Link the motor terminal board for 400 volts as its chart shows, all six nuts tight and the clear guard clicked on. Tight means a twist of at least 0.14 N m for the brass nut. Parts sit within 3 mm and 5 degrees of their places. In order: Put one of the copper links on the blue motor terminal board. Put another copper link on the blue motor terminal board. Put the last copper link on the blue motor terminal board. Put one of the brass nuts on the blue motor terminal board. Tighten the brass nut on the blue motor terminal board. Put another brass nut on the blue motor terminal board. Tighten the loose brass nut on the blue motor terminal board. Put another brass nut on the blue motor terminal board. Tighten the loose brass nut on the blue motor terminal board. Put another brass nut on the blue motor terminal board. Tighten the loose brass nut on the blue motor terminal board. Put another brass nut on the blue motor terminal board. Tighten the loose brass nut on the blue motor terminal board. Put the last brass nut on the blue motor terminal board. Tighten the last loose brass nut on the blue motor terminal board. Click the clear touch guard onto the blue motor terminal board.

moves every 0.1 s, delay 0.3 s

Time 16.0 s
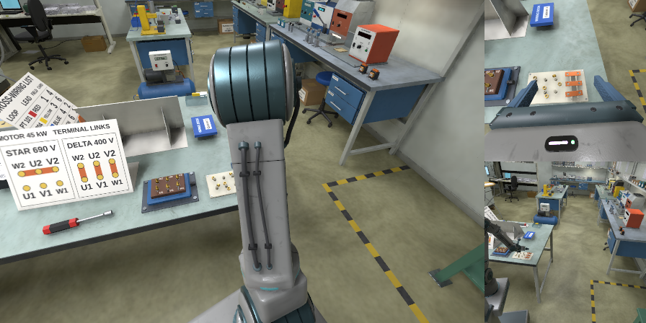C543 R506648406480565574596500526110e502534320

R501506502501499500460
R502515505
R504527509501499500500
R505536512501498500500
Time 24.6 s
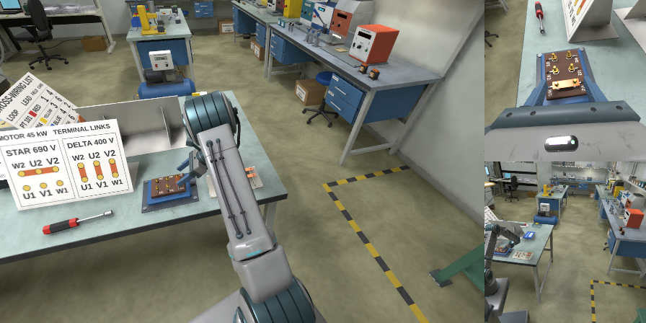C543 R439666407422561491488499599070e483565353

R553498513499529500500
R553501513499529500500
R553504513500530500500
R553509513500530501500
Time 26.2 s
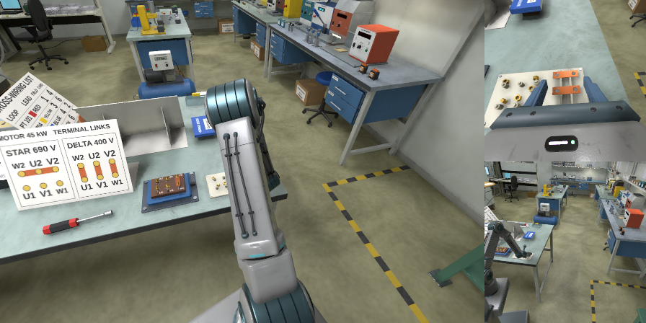C543 R508675421480561577597501525070e495558352

R500502500
R500505500
R500510500
R500512500
R500511500
R500507500
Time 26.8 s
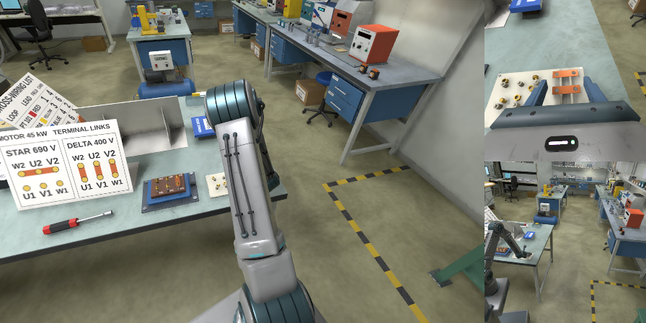C543 R508677421480561577597501525070e495560353

R500503500
R500501500
R500500500500500500460
R500500500500500500460
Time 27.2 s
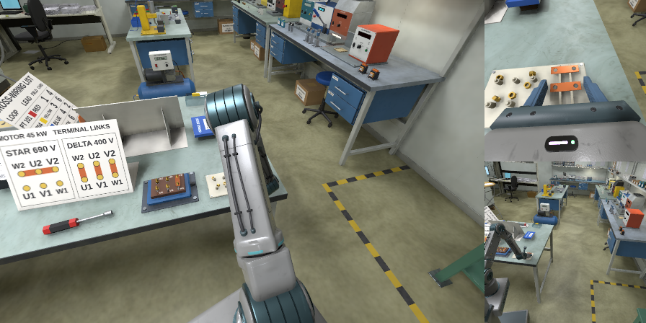C543 R508681421480561577597501525070e494563355

R500500500500500500460
R500500500500500500490
R500500500500500500490
R500500500500500500490
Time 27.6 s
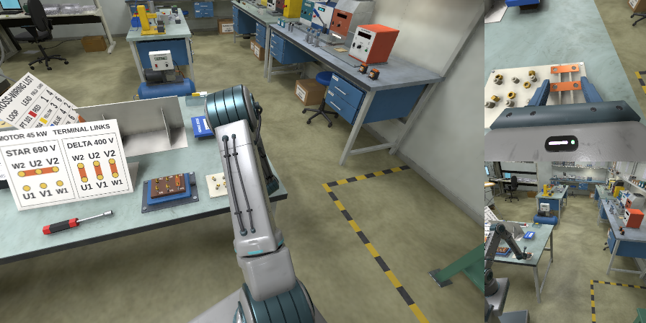C543 R508681421480561577597501525059e494563355

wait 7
R500497500
R499493500
R494488498500497499500
R486484497500492499500
R473482494500485500500
R461482491500479501500
R452482489500474500500
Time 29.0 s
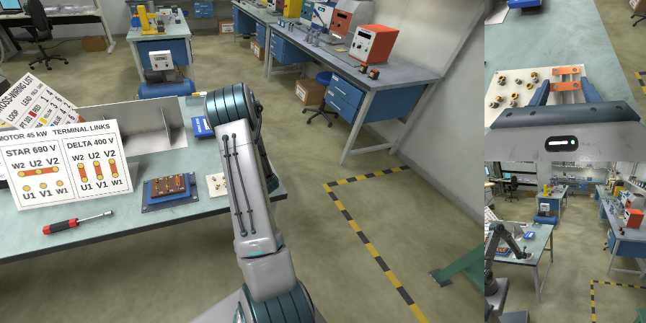C543 R507678421479561576596500527059e494561353

R448483489500472500500
R447483488500471500500
R447485488500471500500e495496494
R447488487500471501500
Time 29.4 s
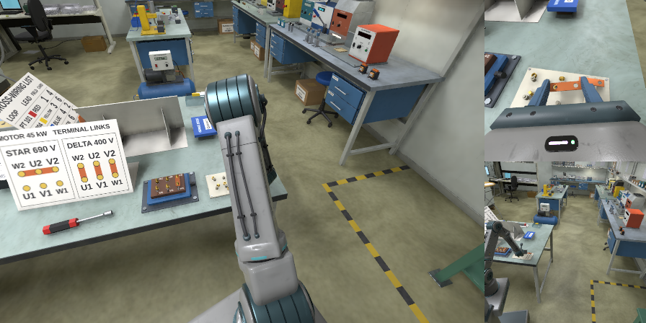C543 R492671418458561567585500553059e496554348

R446492487500471501500
R446496487500471500500
R446500487500471500500
R446502487500471500500
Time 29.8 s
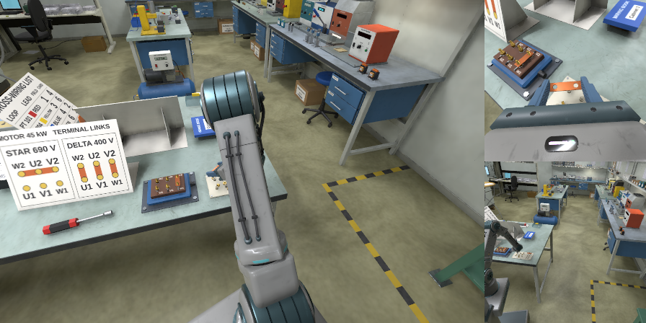C543 R469664413434560544556500583059e494552346

R448502487500472500500
R454503488500473500500e478522510
R463505490500476500500
R477506494500482501500
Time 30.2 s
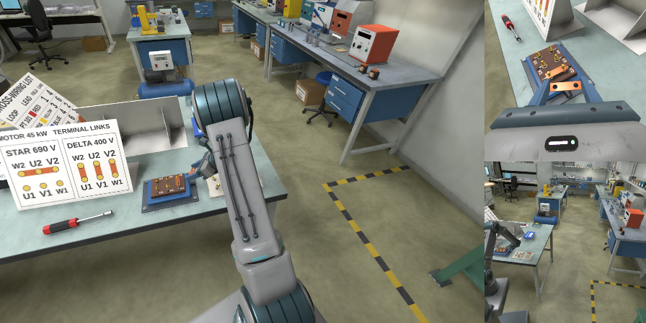C543 R445664408421560512515501599059e488557349

R489504497500488501500
R496502499
R499501500500498500500
R500500500
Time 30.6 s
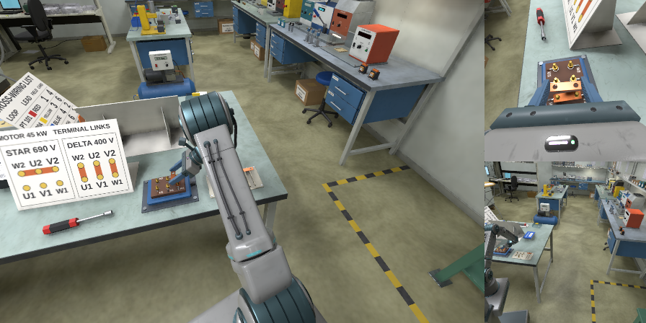C543 R429666404422560484480501598059e481566353

hold
hold
R496500499
R492501498
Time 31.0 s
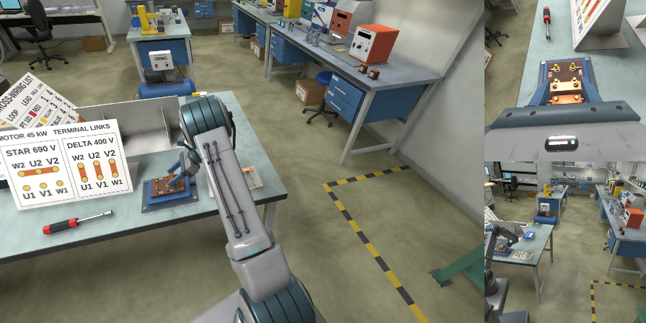C543 R428666404422560479475501597059e480568354

R490501497
R489502497500501500500
R493503498
R497505499
